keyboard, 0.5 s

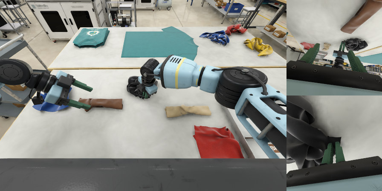R 13 523 409, -9 99 7, 56 11 -82, 8. L -223 360 271, 66 74 12, -18 0 98, 80. Base. Head 0 52. Camera 1359, 0 79 62, 100 0 0

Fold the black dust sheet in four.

R> a2 r1 w3 i1 j1 x3
